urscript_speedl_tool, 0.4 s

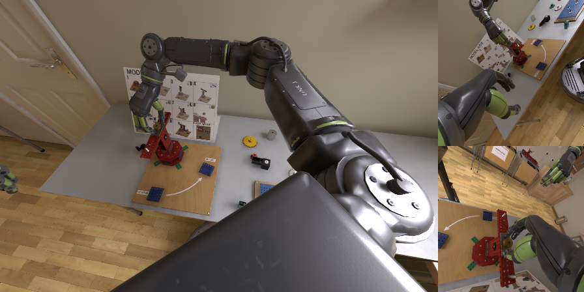R -217 373 346, 0 100 0, -60 0 -80, 30, tips 15 24 125, 24 69 125, 6 69 125, -10 40 66, -21 39 60. L -465 306 82, 0 100 0, -58 0 -82, 40, tips 15 -19 125, 23 -74 125, 6 -75 126, -10 -40 66, -21 -39 60. Base. Head -30 55. Camera 1389, 0 82 57, 100 0 0

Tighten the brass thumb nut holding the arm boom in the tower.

speedl(in_tool([0.001, 0.002, 0.003, 0.00, -0.03, -1.80]), a=5) # right
rq_move(176) # right
set_thumb([0.000, 0.000, 0.000]) # right
set_index([0.000, 0.000, 0.000]) # right
set_middle([0.000, 0.000, 0.000]) # right
set_ring([0.000, 0.000, 0.000]) # right
set_little([0.000, 0.000, 0.000]) # right
speedl(in_tool([-0.001, 0.002, 0.001, 0.00, 0.00, 0.00]), a=5) # left
rq_move(148) # left
set_thumb([0.000, 0.000, 0.000]) # left
set_index([0.000, 0.000, 0.000]) # left
set_middle([0.000, 0.000, 0.000]) # left
set_ring([0.000, 0.000, 0.000]) # left
set_little([0.000, 0.000, 0.000]) # left
set_base([0.000, 0.000, 0.000])
set_head([0.00, 0.00])
